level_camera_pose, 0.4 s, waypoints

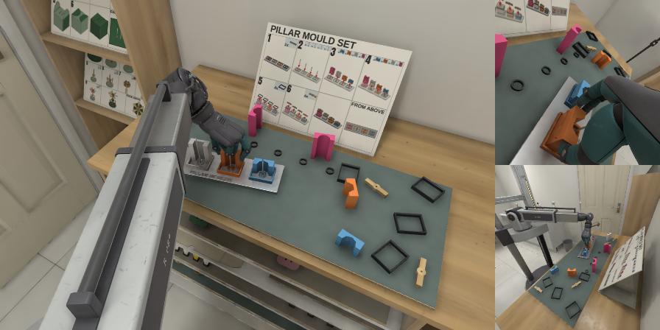R -60 632 623, 0 100 -2, 96 -1 -27, 51, tips 15 13 122, 24 79 123, 6 79 123, -8 29 64, -17 31 56. Base. Camera 710, -2 74 67, 100 3 0
R485658406500600498596499473051t500500500i500500500m500500500r500500500l500500500 B500500500

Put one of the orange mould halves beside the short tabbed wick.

R485659406500600498596499473057t500496500i500504500m500504500l500499501
